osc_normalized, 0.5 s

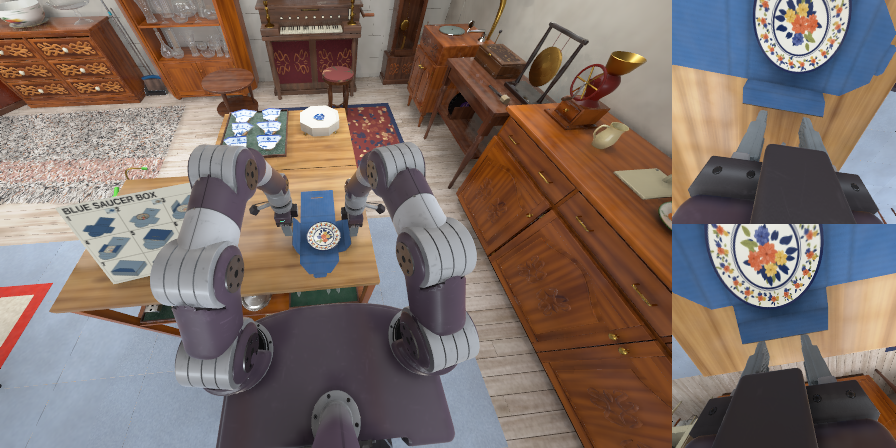R 479 -106 63, 0 0 -100, 100 0 0, 47. L 479 134 98, 0 0 -100, -100 0 0, 47. Base. Camera 14 -5 799, 55 -4 -83, -8 -100 0

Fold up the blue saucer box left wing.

[0.006, -0.033, -0.106, 0.000, 0.000, 0.000, 0.00, 0.015, -0.051, -0.120, 0.000, 0.000, 0.000, 0.00, 0.000, 0.000, 0.000]
